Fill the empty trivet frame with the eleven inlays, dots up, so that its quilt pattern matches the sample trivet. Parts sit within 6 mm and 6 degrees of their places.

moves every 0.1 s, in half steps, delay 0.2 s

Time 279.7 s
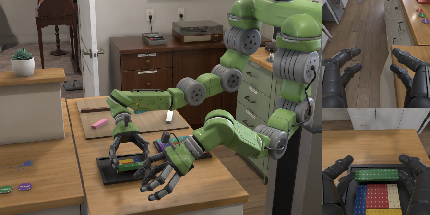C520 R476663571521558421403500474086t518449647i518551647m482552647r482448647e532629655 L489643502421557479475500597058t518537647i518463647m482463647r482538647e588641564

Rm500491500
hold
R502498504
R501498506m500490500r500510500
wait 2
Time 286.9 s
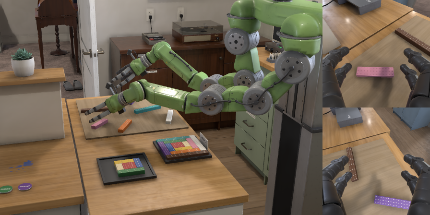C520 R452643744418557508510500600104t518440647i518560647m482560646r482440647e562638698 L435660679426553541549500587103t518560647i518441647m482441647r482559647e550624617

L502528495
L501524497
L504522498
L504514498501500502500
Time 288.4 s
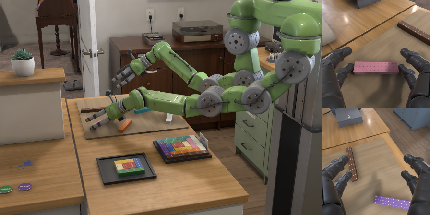C520 R452644744418557508510500600104t518440647i518560647m482560646r482440647e562638698 L435668679427553543550500587090t518553647i518447647m482447647r482554647e549625616

Lt500497500i500508500m500509500r500492500
Lt500489500i500519500m500519500r500482500
Lt500482500i500527498m500529498r500472499
Lt500502500i500493500m500499500r500499500
Lm500499500r500499500
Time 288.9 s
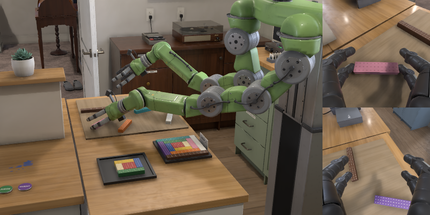C520 R452644744418557508510500600104t518440647i518560647m482560646r482440647e562638698 L435668679427553543550500587077t518549647i518456647m482449647r482552647e549625616

L504494498
L504490498r500497500
L504484498
L504480498m500502500
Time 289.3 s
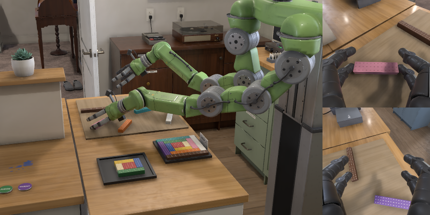C520 R452644744418557508510500600104t518440647i518560647m482560646r482440647e562638698 L435668678427553543550500587083t518550647i518451647m482447647r482553647e549625616

L504484498r500497500
Lm500503500
L502496499r500497500
Lm500504500r500496500
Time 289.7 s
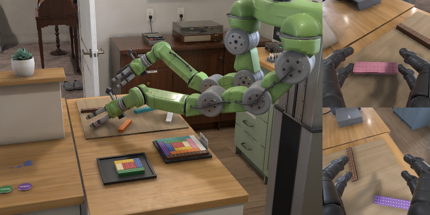C520 R452644744418557508510500600104t518440647i518560647m482560646r482440647e562638698 L435665678427553543550500587086t518551647i518449647m482447647r482552646e550625616

hold
Lm500504500
hold
L505496497m500505501
hold
Lr500496501
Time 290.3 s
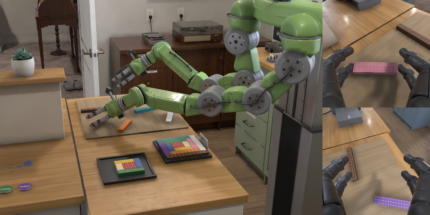C520 R452644744418557508510500600104t518440647i518560647m482560646r482440647e562638698 L435665679427553543550500587086t518551647i518449647m482447646r482552646e550625616

Lm500506500r500495501
hold
hold
L503480496
L504462491500498500500r500494500
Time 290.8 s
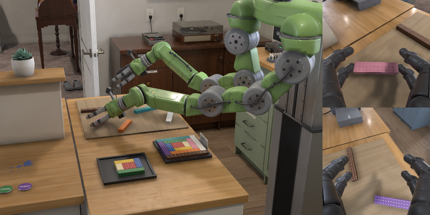C520 R452644744418557508510500600104t518440647i518560647m482560646r482440647e562638698 L435665678427553543550500587086t518551647i518449647m482448647r482552647e550625616

L512452462500492500500
L519458429500484500500m500506500r500493500
L527470396500478500500
L529484379500472500500
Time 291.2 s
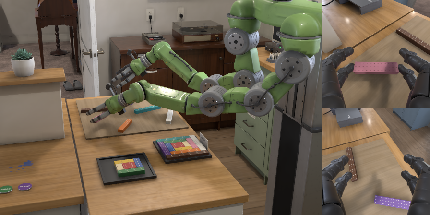C520 R452644744418557508510500600104t518440647i518560647m482560646r482440647e562638698 L436659676426553541548500588086t518551647i518449647m482448647r482552647e552626615

L530496369500470500500r500493500
L529498370498470501500
L529500370498470501500m500507500
L529500370500470500500
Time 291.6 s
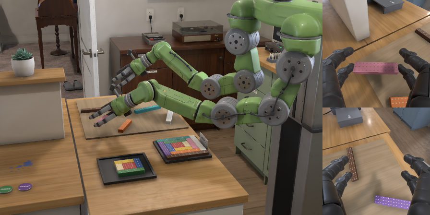C520 R453643744418557508510500600104t518440647i518560647m482560646r482440647e562638698 L441655653420553528532499595086t518551647i518449647m482448646r482552647e562634605

L530500369499470498500
L530498369499470498500
L530498369498468501500m500508501
L530500369498468501500r500492501
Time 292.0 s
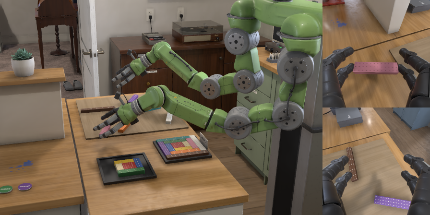C520 R452644744418557508510500600104t518440647i518560647m482560646r482440647e562638698 L447655626416553511513499599086t518551647i518449647m482448646r482552646e571639597

L530504369498470501500
L530506371500470500500
L527514384499472498500m500508500r500492500
L523522402497476499500
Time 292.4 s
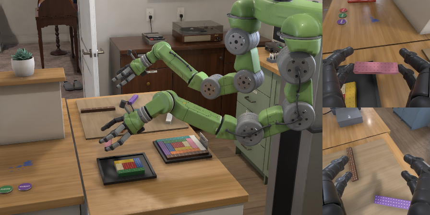C520 R453643744418557508510500600104t518440647i518560647m482560646r482440647e562638698 L452655599415553493492500600086t518551647i518449647m482448647r482552647e579642591

L515530434498484501500
L510530463m500509500
L506518486500496500500r500491500
hold
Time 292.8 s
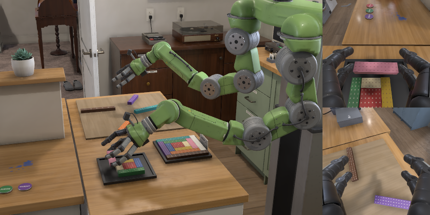C520 R453643744418557508510500600104t518440647i518560647m482560646r482440647e562638698 L457660579418553480477500597086t518551647i518449647m482448647r482552647e583645587

hold
hold
hold
hold
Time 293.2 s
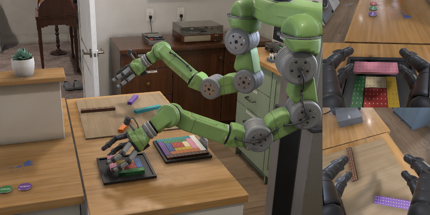C520 R452644744418557508510500600104t518440647i518560647m482560646r482440647e562638698 L457662578418553479475500597086t518551647i518449647m482448647r482552647e584645587

L502500499m500509500
hold
Lr500490500
hold
Lm500510500
L502500499
L501506497
L501512497
L504514498
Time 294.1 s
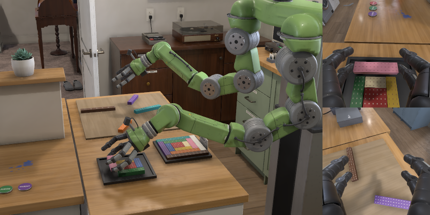C520 R453644744418557508510500600104t518440647i518560647m482560646r482440647e562638698 L457662578418553479475500597086t518551647i518449647m482448646r482551646e584645587

L504514500
L506514499r500490500
L506514499m500511500
L506512499
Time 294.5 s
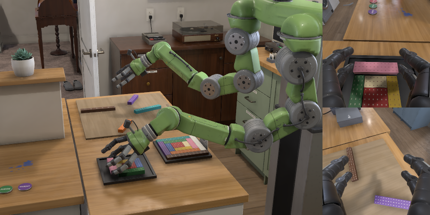C520 R452644744418557508510500600104t518440647i518560647m482560646r482440647e562638698 L457665578418553479475500597086t518551647i518449647m482448646r482551646e584646587

L504510500
L504506498
L502502499t500503500i500497500m500508501r500493501
Lt500508500i500491500m500501502r500499502
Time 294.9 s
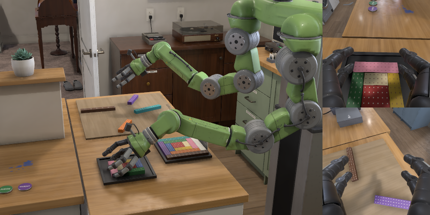C520 R453644744418557508510500600104t518440647i518560647m482560646r482440647e562638698 L458668578418553479475500597086t518551647i518449647m482449646r482552646e585647587

Lt500508500m500499502r500501502
Lm500498501r500502501
Lm500497500r500503500
Lm500495499r500505499
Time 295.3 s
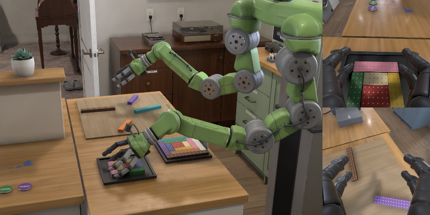C520 R453643744418557508510500600104t518440647i518560647m482560646r482440647e562638698 L458668578418553479475500597099t518558647i518442647m482447648r482553648e585647587

Lm500494499r500506499
hold
hold
hold
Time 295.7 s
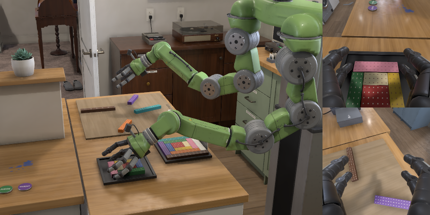C520 R452644744418557508510500600104t518440647i518560647m482560646r482440647e562638698 L458668578418553479475500597103t518560647i518440647m482442647r482558647e585647587

hold
L504480498
L503460505500502500500t500503500i500497500m500497500r500503500
L504442534500506500500
L506440567502512499500
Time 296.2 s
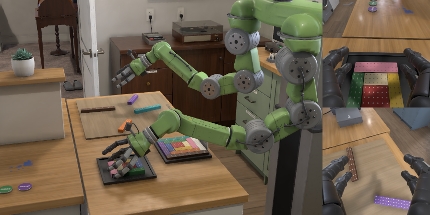C520 R452644744418557508510500600104t518440647i518560647m482560646r482440647e562638698 L458666578418553479475500597103t518560647i518440647m482440647r482560647e585647587

L508452602501516497500t500506500i500494500m500494500r500506500
R502498499 L509474624501520497500t500502500i500497500m500497500r500503500
L508490636501524497500t500506500i500493500m500493500r500507500
L509496638501524497500t500505500i500495500m500495500
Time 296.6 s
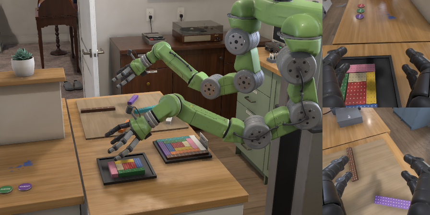C520 R453643744418557508510500600104t518440647i518560647m482560646r482440647e562638698 L459656594417554486484500599115t518566647i518435647m482435647r482565647e584644589

L510498635501524497500
L511498637502524499500
L511498637502526499500
L511500637501526497500
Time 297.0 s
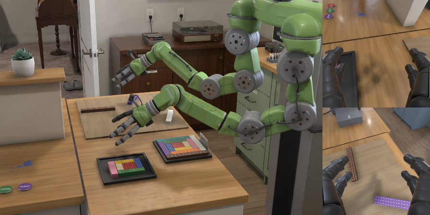C520 R452644744418557508510500600104t518440647i518560647m482560646r482440647e561638698 L460656623417555500500500600126t518571647i518429647m482429647r482571647e582642595

L510498635501524497500
L510500635499524498500
L509506624499522498500
L508512606502520499500
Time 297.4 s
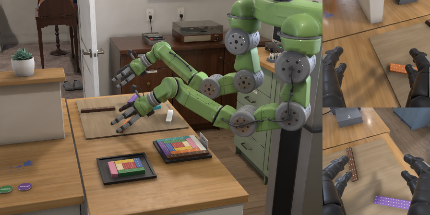C520 R452644744418557508510500600104t518440647i518560647m482560646r482440647e561638698 L461656651419557513516500599126t518571647i518429647m482429647r482571647e578640603

L506518576502514499500
L506522542502510499500
L504516516
hold
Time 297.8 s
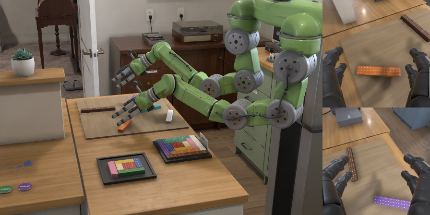C520 R452644744418557508510500600104t518440647i518560647m482560646r482440647e562638698 L463659672421558522527501596126t518571647i518429647m482429647r482571647e573637612

hold
hold
L501508497
L500520496
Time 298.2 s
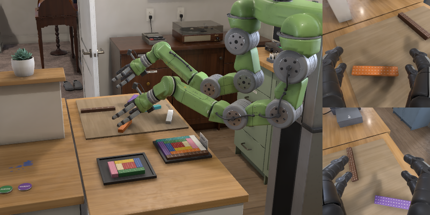C520 R452643744418557508510500600104t518440647i518560647m482560646r482440647e562638698 L463660673422558524529500596126t518571647i518429647m482429647r482571647e573637612

L500528496
L501526497
L504524498
L504516498
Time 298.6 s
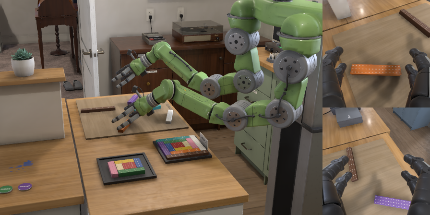C520 R452644744418557508510500600104t518440647i518560647m482560646r482440647e562638698 L462665672422558524529500596126t518571647i518429647m482429647r482571647e573638612

L504510498
hold
hold
Lt500497500i500502500m500502500r500499500
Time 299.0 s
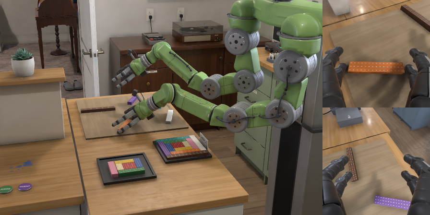C520 R452644744418557508510500600104t518440647i518560647m482560646r482440647e562638698 L462668672422558524529500596126t518571647i518429647m482429647r482571647e574639612

Lt500495500i500504500m500504500r500496500
Li500504500
Lt500497499i500504499m500503499r500497499
Lt500498499i500504499m500503499r500497499
Lt500498500i500504500m500504500r500496500
Lt500497500i500502500m500503500r500497500
Lt500497502i500508502m500508502r500493502
Lt500490503i500518503m500518503r500482503
Lt500484502i500528501m500529502r500471502
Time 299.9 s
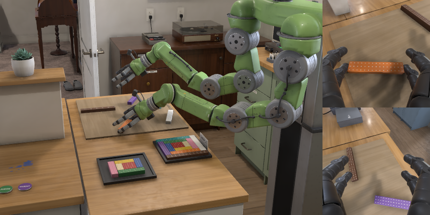C520 R452644744418557508510500600104t518440647i518560647m482560646r482440647e562638698 L462668672422558524529500596109t518563647i518438647m482436646r482564647e574639612

Li500521500m500527502r500473502
L502494499t500508498i500484498m500500499r500499500
L502490499i500476498r500500499
L502482499t500512498
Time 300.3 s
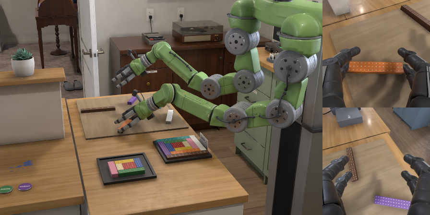C520 R452644744418557508510500600104t518440647i518560647m482560646r482440647e562638698 L462668672422558524529500596070t518548649i518462648m482438647r482563647e574639612

L504480498r500498499
Lr500497500
Lm500503501r500497501
Lr500497501
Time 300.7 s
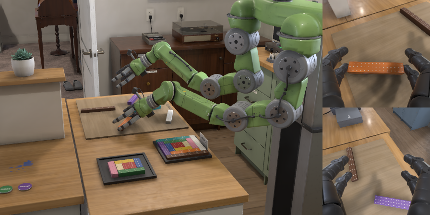C520 R452644744418557508510500600104t518440647i518560647m482560646r482440647e562638698 L462665672422558524529500596108t518562647i518438647m482436646r482564646e574638612

Lm500504501
L502496499m500504501r500496501
L502482499
L503464494500504500500m500505501
L504456464500514500500r500495501
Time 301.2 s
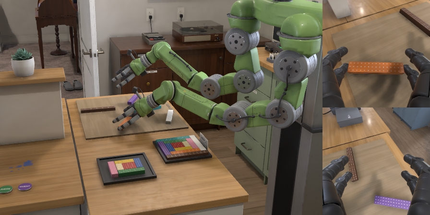C520 R452644744418557508510500600104t518440647i518560647m482560646r482440647e562638698 L462665672422558524529500596108t518563647i518438646m482436646r482564646e573638612

L504460426500526500500r500495502e511510447
L504472392500540500500e514518427
L505482371500548500500m500506502r500494502e508516421
L504492362500552500500e497508425
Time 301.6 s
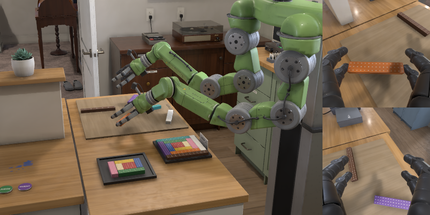C520 R452644744418557508510500600104t518440647i518560647m482560646r482440647e562638698 L463657663425558533541500591108t518563647i518438646m482436646r482564646e575638607

L504496362500554500500e482500431
L505498364500554500500r500494501
L504498362502554499500m500507501
L504500362502554499500
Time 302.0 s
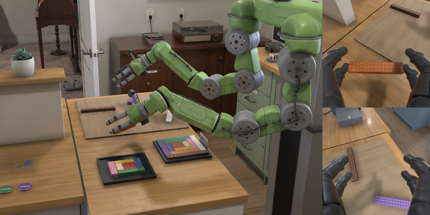C520 R452643744418557508510500600104t518440647i518560647m482560646r482440647e561638698 L464656637442558557570500571109t518563647i518438646m482436647r482563647e575641592

L504502362500554500500r500493501
L505510376500548500500
L505520393500540500500m500507501
L506528429499526498500
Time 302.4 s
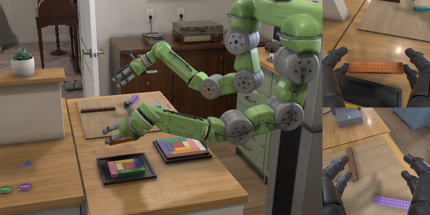C520 R452644744418557508510500600104t518440647i518560647m482560646r482440647e561638698 L465656610466557575591501541109t518563647i518438646m482437647r482563647e564634578

L505528461499514498500r500492501
L503520485499506498500m500508501
hold
Lr500492501
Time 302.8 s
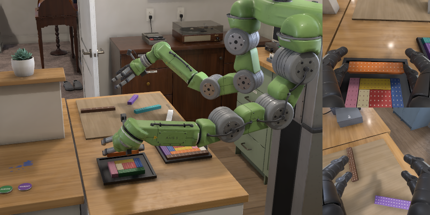C520 R452643744418557508510500600104t518440647i518560647m482560646r482440647e562638698 L466662598480557580597500525109t518563647i518438646m482437646r482563647e554628569

hold
L504500498
L504506498m500509501
L502512499499498503500r500491501
L502514499
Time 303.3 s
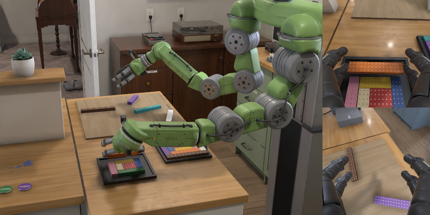C520 R452643744418557508510500600104t518440647i518560647m482560646r482440647e562638698 L466663597480557579597500525109t518563647i518438646m482437646r482563646e553627569

L503514496m500509502
L503512494
L503512494
L504512495m500510502r500491502
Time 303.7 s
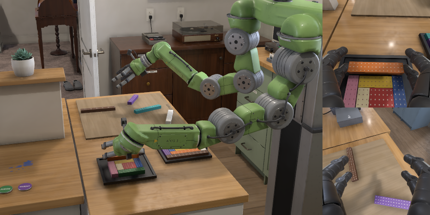C520 R452643744418557508510500600104t518440647i518560647m482560646r482440647e562638698 L466665597479558579597501525109t518563647i518438646m482437646r482563646e554629569

L504512495
Lr500490502
Lt500502499i500498500m500508502r500492502
Lt500508500i500492500m500501503r500499503
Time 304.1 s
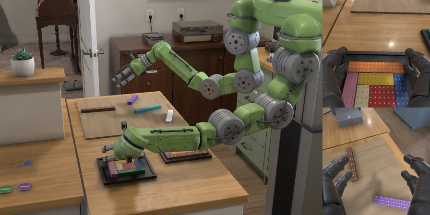C520 R452644744418557508510500600104t518440647i518560647m482560646r482440647e562638698 L466668596479558579597501525109t518563647i518438646m482437646r482563646e554630568

L502500499t500509500i500491500m500498503r500502503
Lt500506500m500497502r500503502
Lm500496501r500504501
Lm500495498r500504500
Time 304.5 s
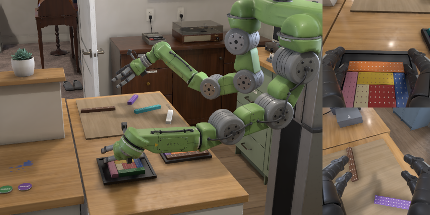C520 R452643744418557508510500600104t518440647i518560647m482560646r482440647e562638698 L466669596479558579597501525123t518570647i518431646m482435648r482565648e554630568

Lm500496498r500504499
Lm500497498r500503499
Lr500503499
Lr500502498
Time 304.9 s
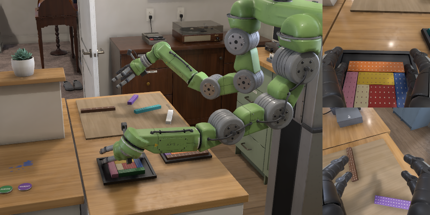C520 R452644744418557508510500600104t518440647i518560647m482560646r482440647e562638698 L466669596479558579597500525126t518572646i518428646m482430647r482570648e554630568

hold
Lr500500499
hold
Rt500499500i500501500m500501500r500499500 L502496499
R505500502 L502482499
R509504504500502500500t500498500i500502500m500502500r500498500 L503464496500498500500
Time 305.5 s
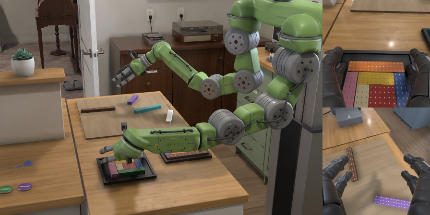C520 R452643744418557508510500600104t518440647i518560647m482560646r482440647e562638698 L466669596479558579597501525126t518572646i518428646m482429647r482572647e554630568

R512506505499504498500t500496500i500504500m500503500r500496500 L508446477500488500500
R515508508499504498500t500498500i500502500m500502500r500498500 L513434455500474500500
R519510510500504500500t500494500i500506500m500506500r500493500 L516438426500458500500
R523514513502506499500t500499500i500501500m500502500r500498500 L520452408503448501500
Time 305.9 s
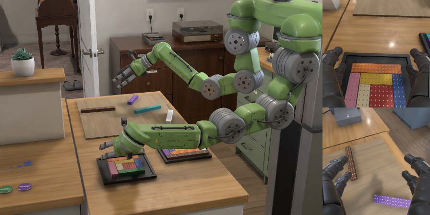C520 R453645745419558509511500599108t518438647i518562647m482562647r482438647e562639698 L466663595476558578596501529126t518572646i518428646m482429647r482572647e555629568

R525520514501508497500t500494500i500506500m500506500r500494500 L521466398503444501500
R527522517501508497500t500495500i500505500m500505500r500496500e507502496 L519474398502442499500e561530495
R526526520498510496500e513508495 L517480399500442500500e530518498
R527528522498510496500e505504497 L517482399500442500500e551524503
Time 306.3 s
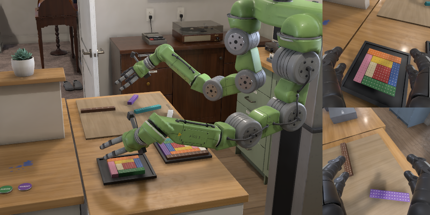C520 R457648748420559512515500599117t518433647i518567647m482567647r482433647e565640697 L469652577451557566581501559126t518572646i518428646m482429647r482572647e569632566

R526528520499510498500 L519480398500440500500
R527528517501508497500 L519482398500438500500
R524524515502506499500 L519480398498440501500
R520524512499506498500 L518482400498442501500
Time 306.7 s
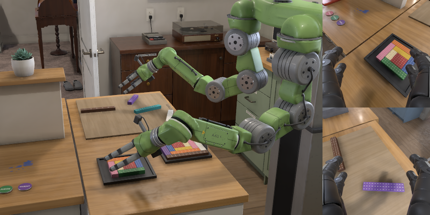C520 R463654752422561516521501598126t518428647i518571647m482571646r482429647e568641696 L472648556429557541550500587126t518572646i518428646m482428647r482572647e579637567

R514522509 L515484408500446500500
R508516507 L514486420500452500500
R506512503502502499500 L510488438498464501500
R505510502 L508492460498474501500
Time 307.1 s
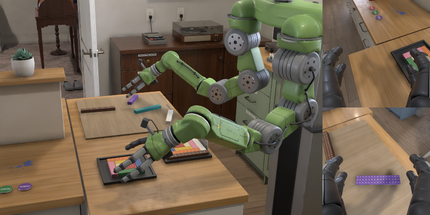C520 R466659755423561519525501597126t518428647i518571647m482571646r482429647e570643694 L475645535419557510512499599126t518572646i518428646m482428647r482572647e585638568

L503498480
hold
L502500499499498498500
hold
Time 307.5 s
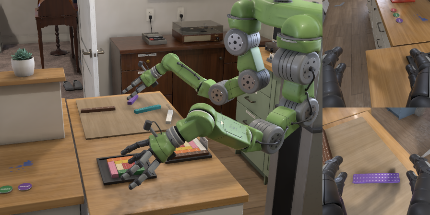C520 R467661755424562520526500597126t518429647i518571647m482571646r482429647e571644694 L476643525418557494493500600126t518572646i518428646m482428647r482572647e586638568

L503500501500500500500
hold
hold
R502508499
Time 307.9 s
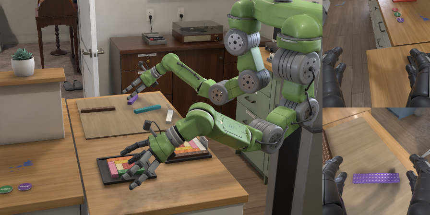C520 R467661755424562520526500597126t518429647i518571647m482571646r482429647e571644694 L476643525418557493492500600126t518572646i518428646m482428647r482572647e586638568

R501518497
R503526496
R504526498
R502522499
